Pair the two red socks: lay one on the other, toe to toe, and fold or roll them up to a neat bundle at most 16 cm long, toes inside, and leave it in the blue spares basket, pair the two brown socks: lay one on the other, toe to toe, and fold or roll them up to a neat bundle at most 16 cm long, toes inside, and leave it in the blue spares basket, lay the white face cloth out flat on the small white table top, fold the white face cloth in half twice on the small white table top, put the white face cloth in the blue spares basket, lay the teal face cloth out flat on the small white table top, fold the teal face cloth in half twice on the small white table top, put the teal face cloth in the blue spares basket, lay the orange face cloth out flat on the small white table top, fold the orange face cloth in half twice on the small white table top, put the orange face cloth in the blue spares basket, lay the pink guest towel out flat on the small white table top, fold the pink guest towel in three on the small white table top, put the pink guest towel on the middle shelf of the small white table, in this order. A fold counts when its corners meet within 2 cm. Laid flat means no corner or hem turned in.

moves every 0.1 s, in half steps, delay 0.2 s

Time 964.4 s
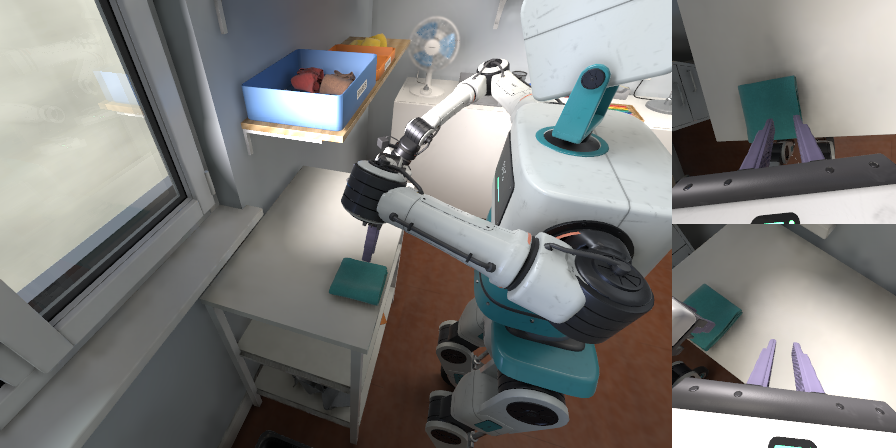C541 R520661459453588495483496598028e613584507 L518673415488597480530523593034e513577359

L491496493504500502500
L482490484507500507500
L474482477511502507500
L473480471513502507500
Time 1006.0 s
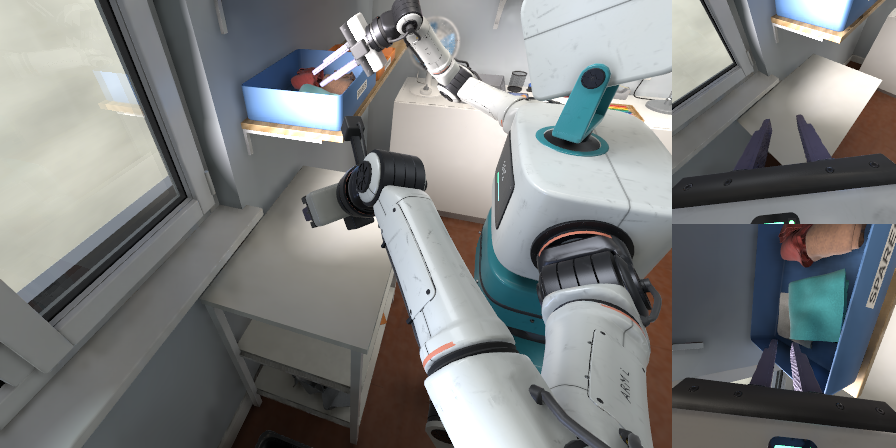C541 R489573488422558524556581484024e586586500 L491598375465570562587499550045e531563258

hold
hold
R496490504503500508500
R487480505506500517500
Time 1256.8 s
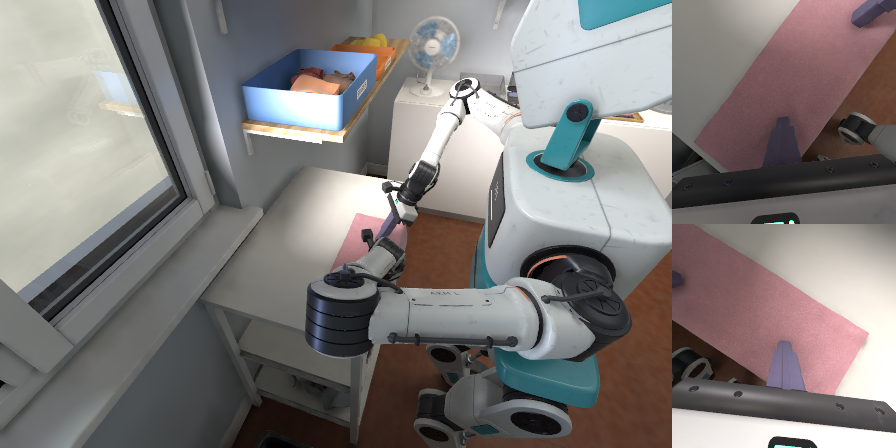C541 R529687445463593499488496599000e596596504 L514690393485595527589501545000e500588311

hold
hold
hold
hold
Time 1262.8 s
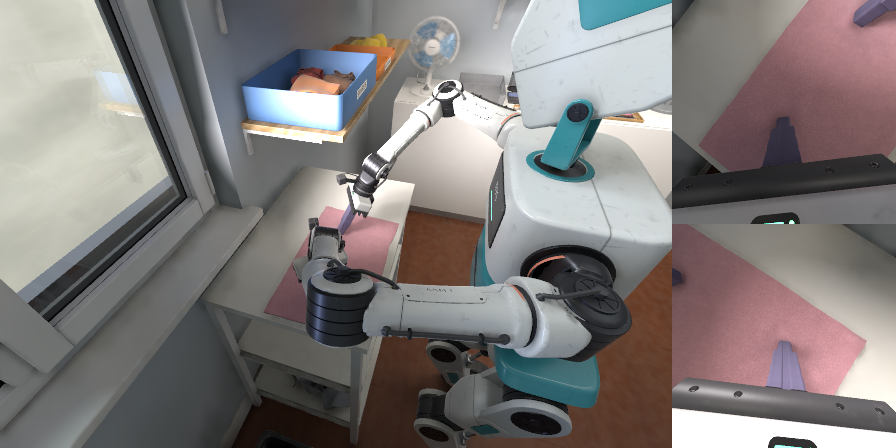C541 R497687456463593499487496599000e581596498 L481690404485595527589501545000e500591316

hold
hold
R501480492500500502514 L496482496500500498514
R502458480500500502518 L491464491500500498518
R507450452 L481460486
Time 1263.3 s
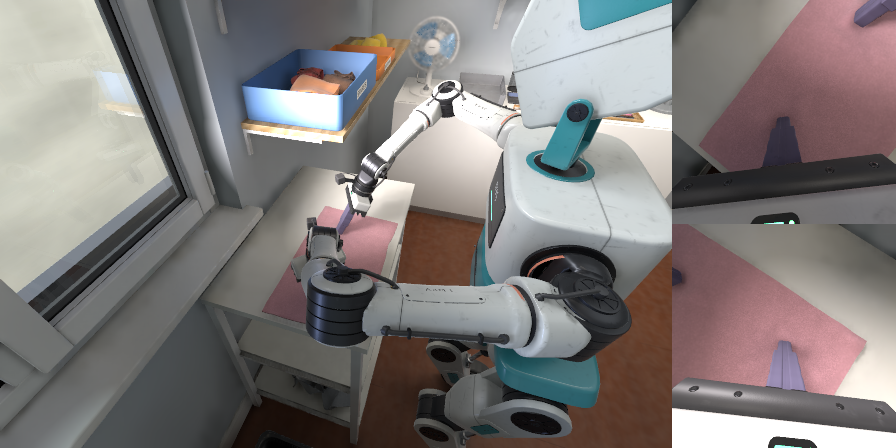C541 R497687457463593499487496599000e581596498 L481690404485595527589501545000e500592316

R512458429500500500528 L472468481500500500528
R511468415500496500500e461478474 L468478476
R510472409500494500507 L470488477502500500523
R512480411500492500500 L468490478
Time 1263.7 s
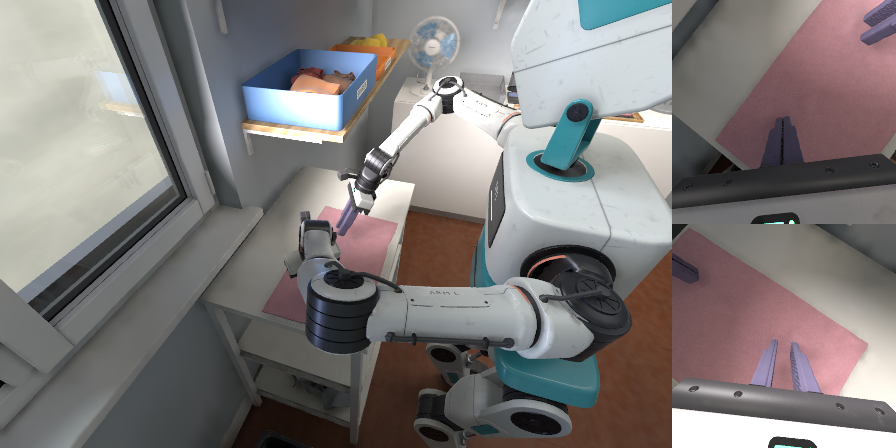C541 R498678447462592499488496599028e579592497 L477682401486595527589501545012e500589312

R511486413500490500505 L470492479502498500505
R508488410500488500500 L472494481
R504490408500488498504e449492452 L474498483502500502504
R502494408498488498500e451492451 L474498483
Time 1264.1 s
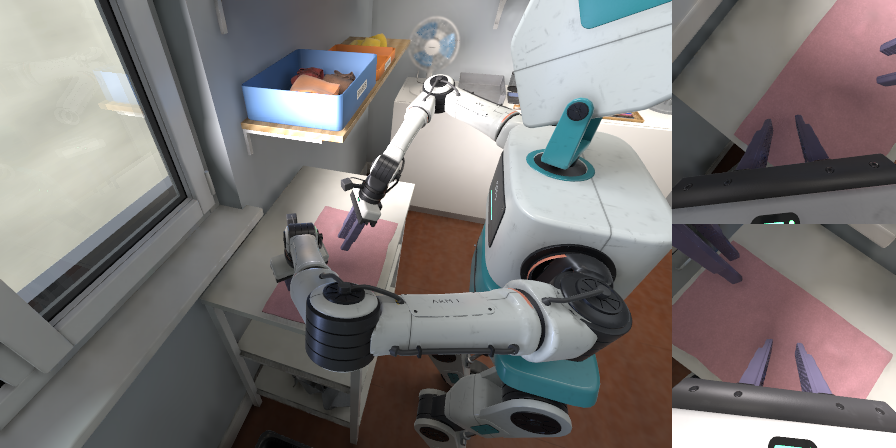C541 R500673427462592497482496598040e570589490 L470680396485595528589500546040e500589307

R504496408498488500503e452498445 L474496483502500502503
R506496410500488500500e454500443 L473496487
R506498410500486500500e458504443 L475500489504500500500
R508498408500486500500e460506439 L475500489
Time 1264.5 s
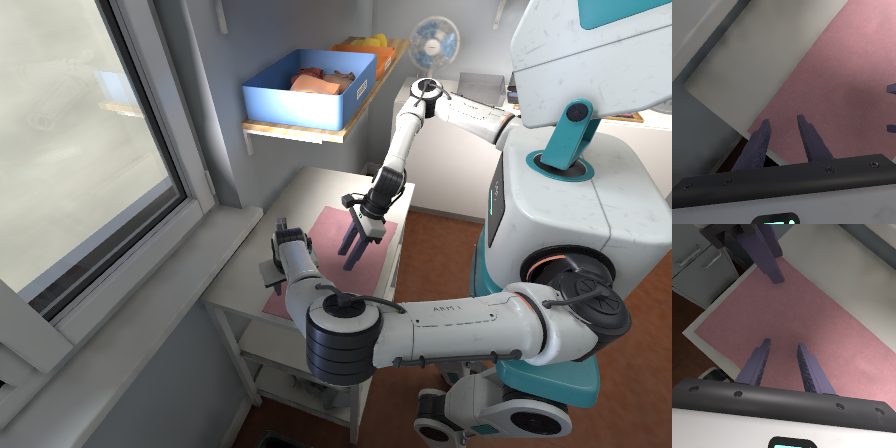C541 R501672404463593493472496596047e555588475 L463679392484594530589501546047e501590304

R508498406498486502503e464504438 L473498487502500502503
R506498404498486502500e467502434 L475498487502500502500
R504498408500486500500 L475500487502500502500
R504498426500488500500 L481500490502500502500
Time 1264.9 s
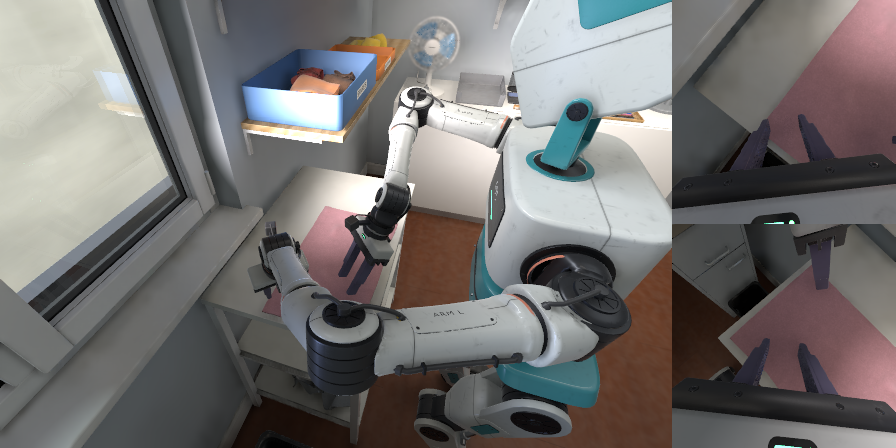C541 R502671386464593490463496593050e549589465 L458679390484594531589500546050e501591302

R504498448498492500500 L487498495
R503498474498496500500 L494498499502500500500
hold
hold
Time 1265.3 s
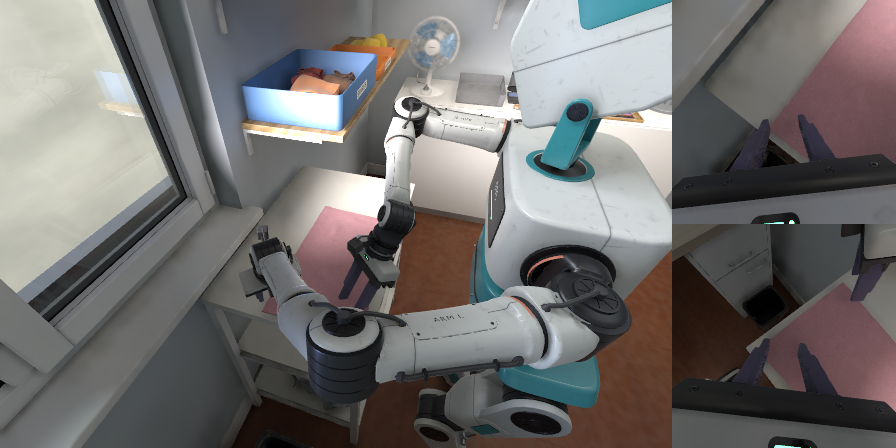C541 R503671370465593486455496589050e544590453 L454679388483593533589501545050e501593301

hold
R500514496 L500508500
R503528492 L498516502
R503538490 L498526504
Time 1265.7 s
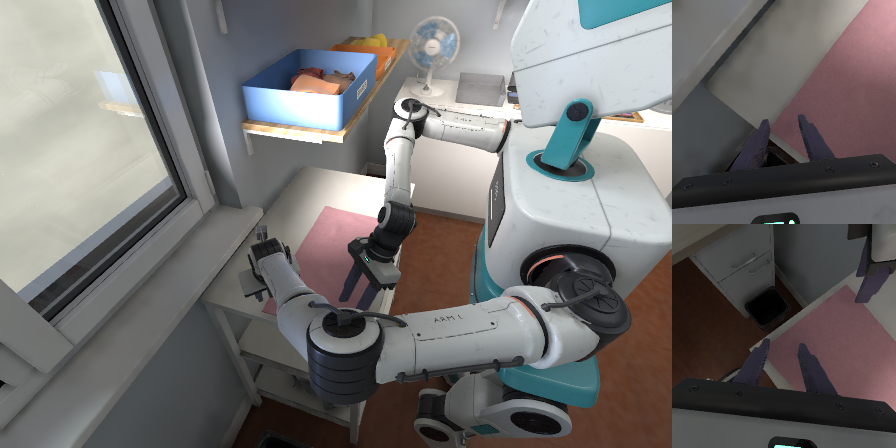C541 R503671369465593486455497589050e543590452 L454679388483593533589500545050e501593301

R503544490 L498530504
R505546490 L498532504
R507544493 L496530504
R505536494 L495524506
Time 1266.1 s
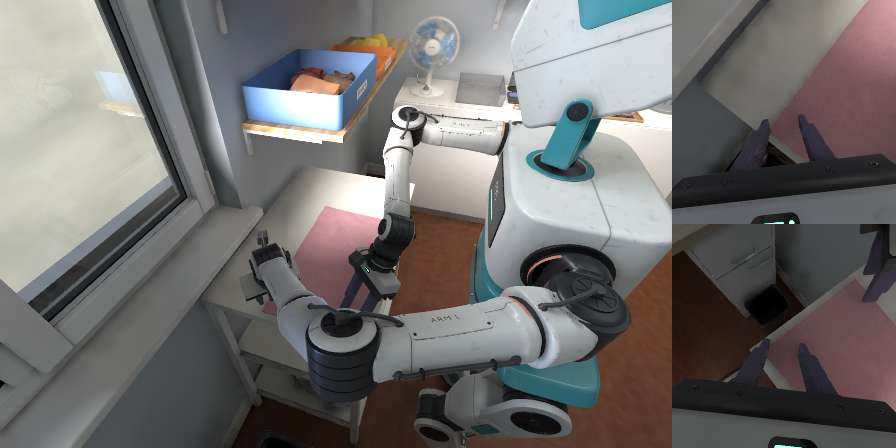C541 R503678367465593486455497589050e542595450 L453683389483593533589500546050e500596302

R503528494 L498516504
R501514494
R500504498 L500502500
Re498490496
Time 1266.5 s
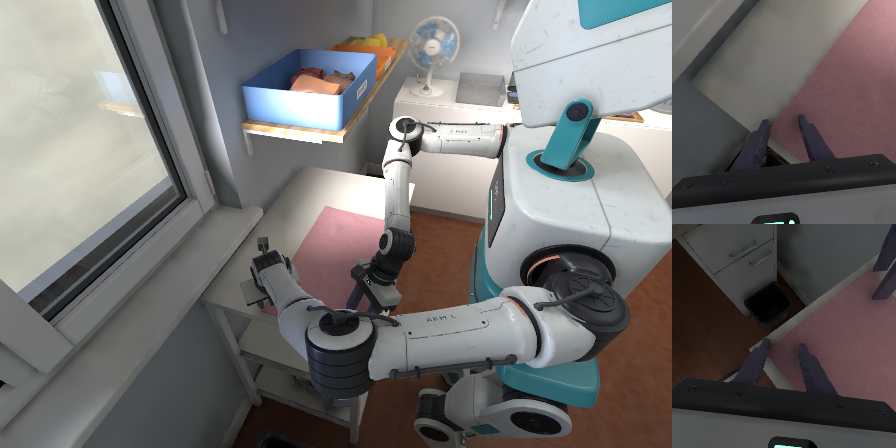C541 R505687365465593486455496589050e542601447 L453689389483593533589500545050e500599304

Le498494504
hold
hold
hold
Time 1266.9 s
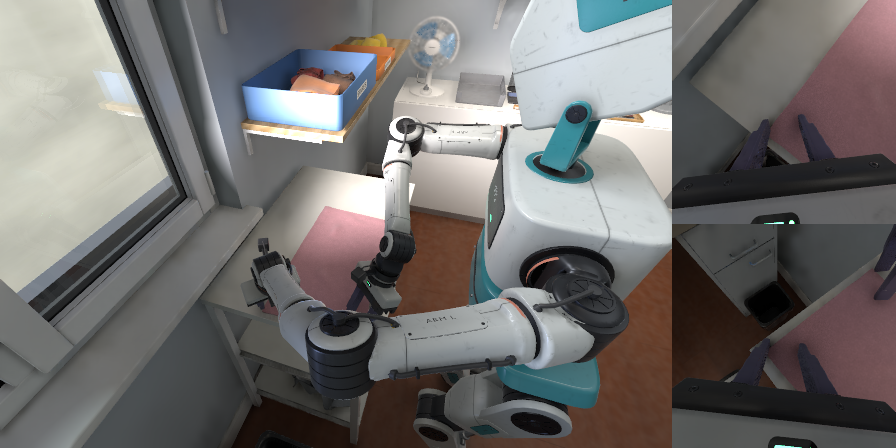C541 R505687365465593486455497589050e541599447 L453689389483593533589500546050e500599304

hold
hold
R502502500 L498502498
R504506502 L499506494
R504508502 L499510494
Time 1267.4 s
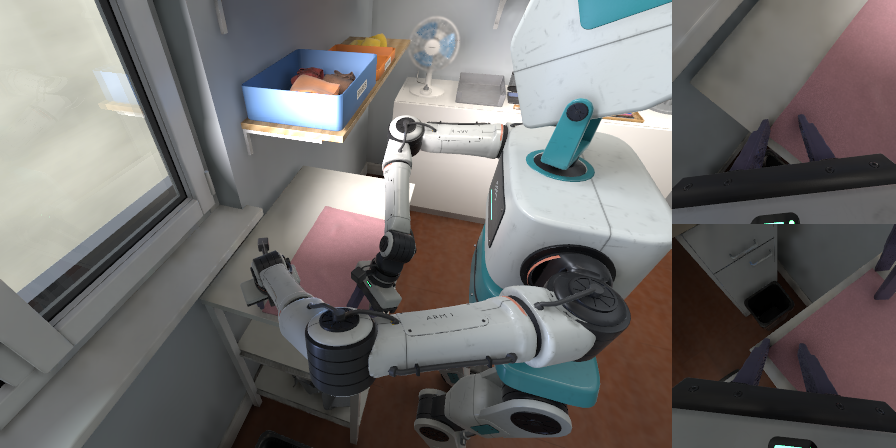C541 R505687365465593486455497589050e541599447 L453689389483593533589500545050e500598305

R502508502 L500510496
L500512498
R502510500500500500493 L500512498498500500493
hold
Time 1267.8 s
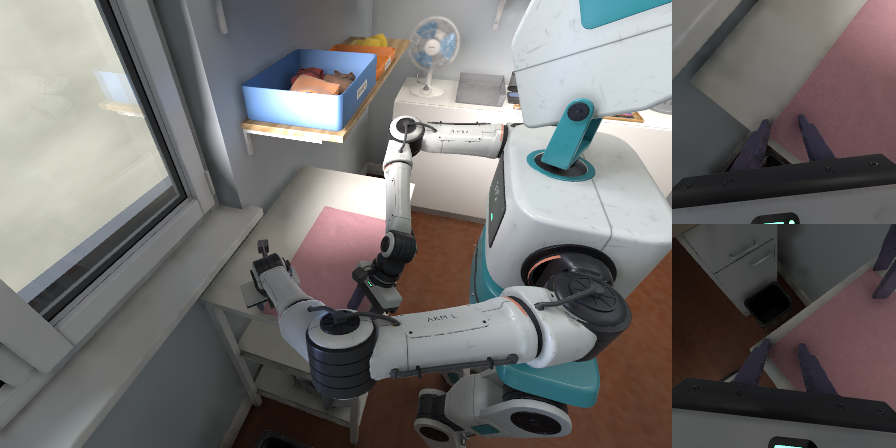C541 R505687366464592486455496589050e542600447 L453690389483592534589500546050e500599304

hold
R502510500500500496504
R502510502500500496494 L500512496498500500494
R500508504 L502512498
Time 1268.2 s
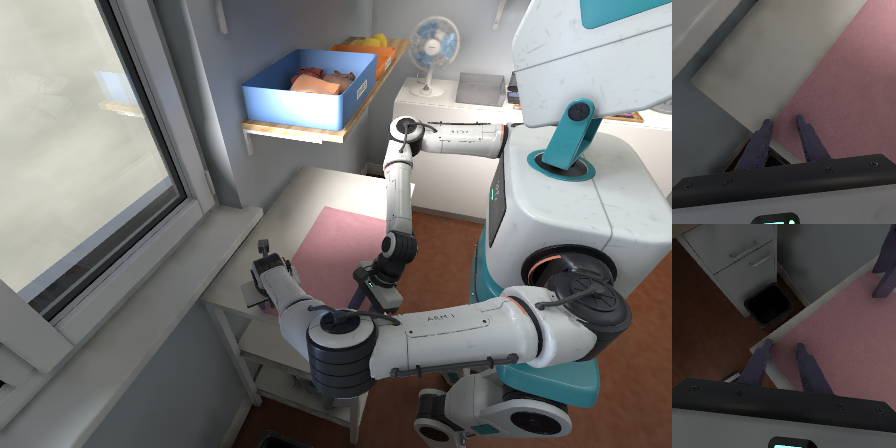C541 R505687365464592486455496589044e542600447 L453690389482593534589500545044e500599304

R499508506500500498490 L502512498498500500493
R499510508500500498490 L506512501
R497510508502500498490 L506512501498500498494
R499510508500500498490 L508512501
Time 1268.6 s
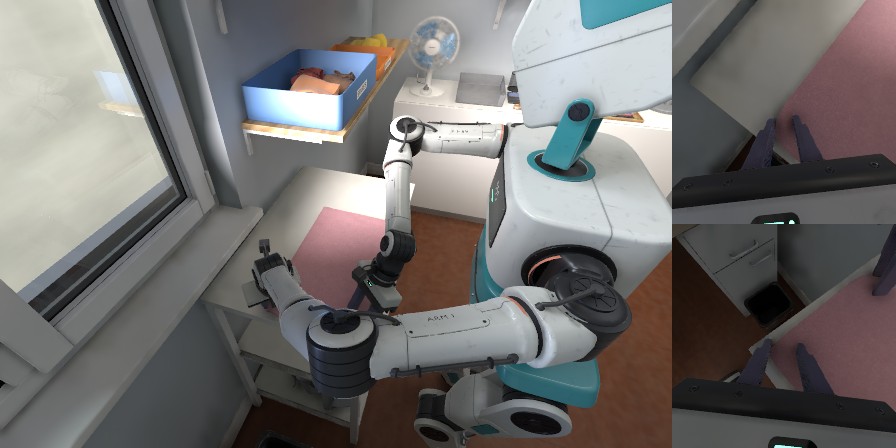C541 R504687366464592486455496589036e542600447 L453690389482593534589501545032e500599304

R499510508500502498490 L506512501498500500494
R499510510500502498490 L508512501
R497510510 L506512501500500500493
R499510508500500498490 L508512503
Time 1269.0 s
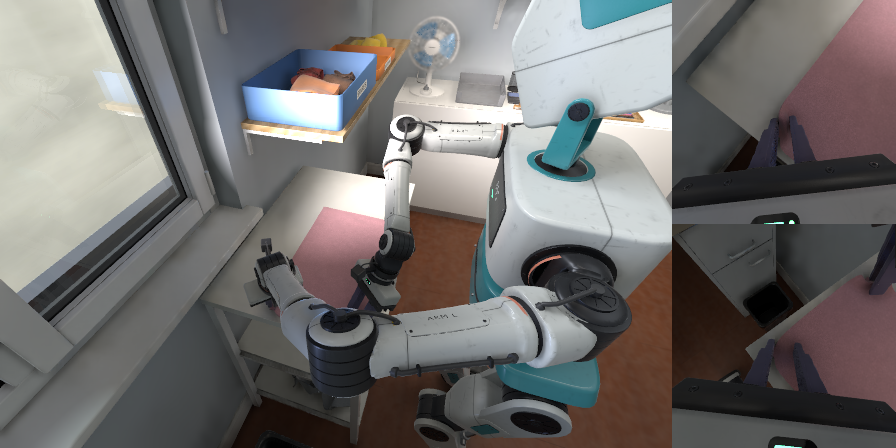C541 R504687367464592486455496589025e542600448 L454690390482593533589501545020e500598304

R499510508502500498490 L506512501498500498496
R497510510502500498490 L508512503
R497510510500500498490 L508512503498500500495
R497510510500500498493 L510512503498500500495
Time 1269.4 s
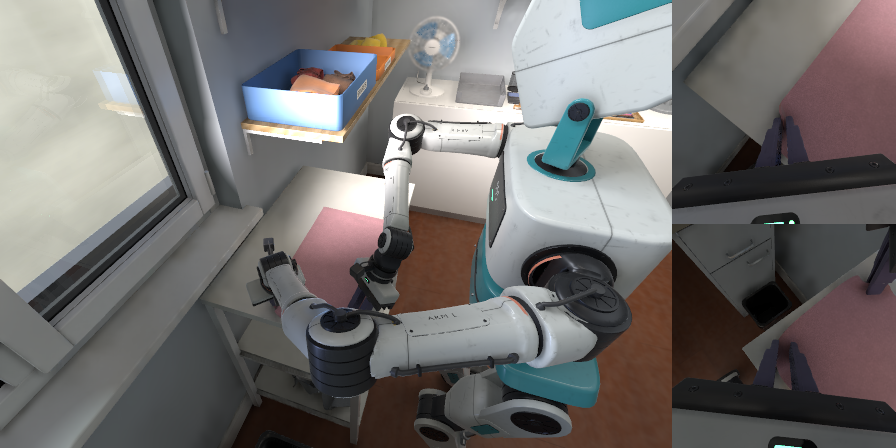C541 R503687369464592486455496589015e542599449 L456690390483593533589500545009e500598304

R499510510502500498493 L508512501
R499510510 L510512501
R497510512 L510512503
R497510510500502498500 L508512503
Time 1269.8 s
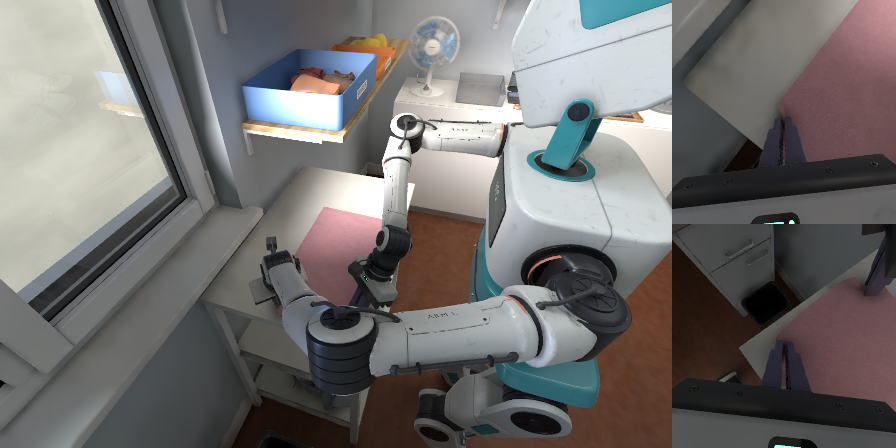C541 R503687370464592486454496589006e542599450 L457690391482593533589501546005e500597305

hold
R499510506
R499510506502500500495
hold
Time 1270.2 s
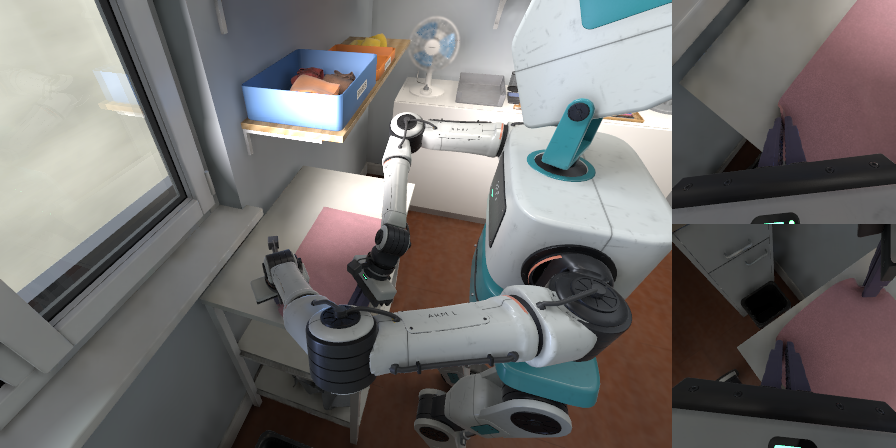C541 R502687371464592485455497589006e543599451 L458690391482593533589501546005e500597305

hold
hold
hold
hold
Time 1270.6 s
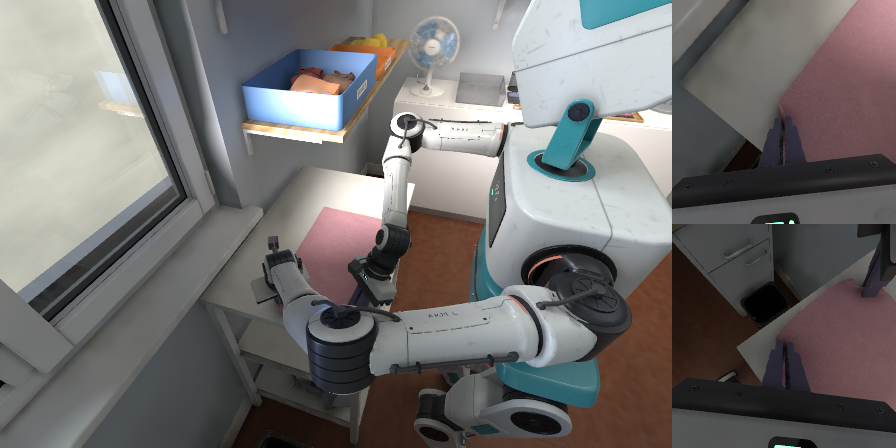C541 R502687371464592486454496589004e543599451 L458690391482593533589501546005e500597305

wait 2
R504494504500502496500 L500498502500498498500
R507476507501504494500 L495480508500496496500
R507456507499506494500 L491456513500494496500
R509442509498510496500 L490440519500490496500
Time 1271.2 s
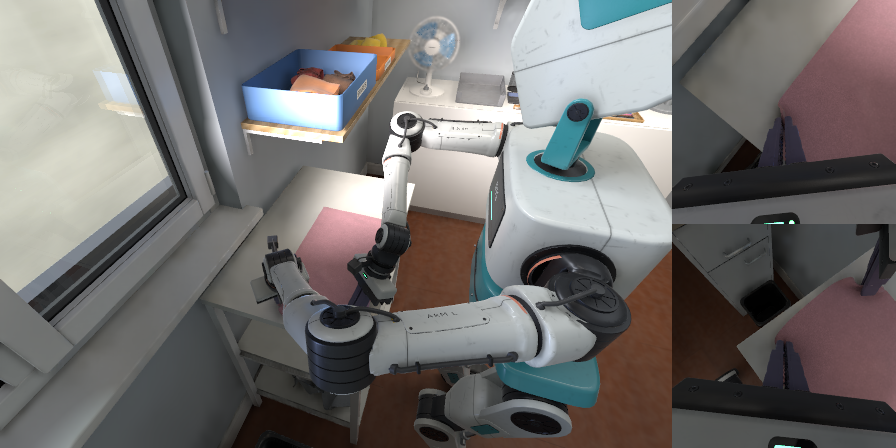C541 R503686371465593486455497589004e543599452 L458689392483593533589500546005e500597305

R510442515497516494500 L495440524503484494500
R512448521493522491500 L497446528503478492500
R511456525491524491500e513472528 L499454530503476490500
R513464530491524491500 L499460530505474490500
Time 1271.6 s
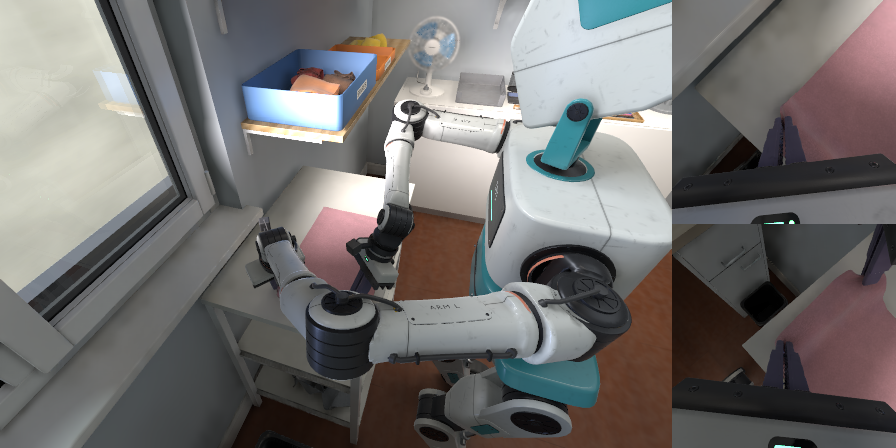C541 R504674375467594487464500593004e544592455 L457677396484593532584495554005e500592307

R513472530491526489500 L501466528505474490500
R513476530493526489500 L501468528505474492500
R515480532493526489500 L501474532505474492500
R516482534493526489500 L501480532503474492500
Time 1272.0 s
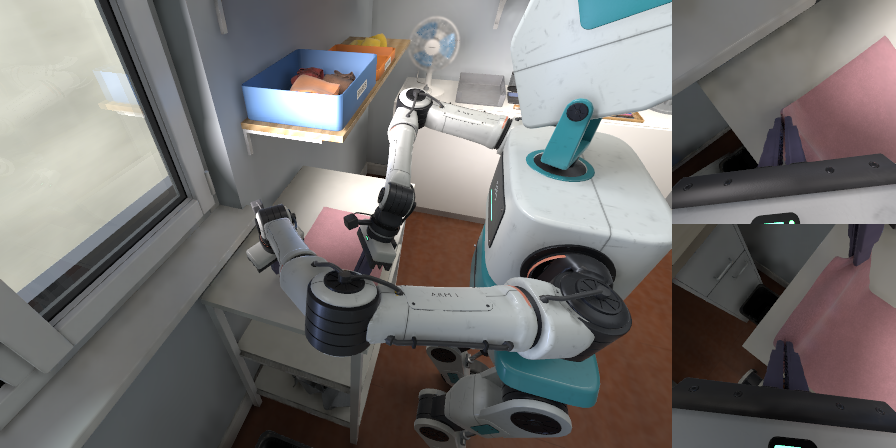C541 R506666382470595487483508598003e548588462 L458669402487594532572487569005e500588312

R516484538493526491500 L500480534503474492500
R518484536493526491500 L502480534505472492500
R518486536493526489500 L504484535505472492500
R518490538493526489500 L504488535505474492500
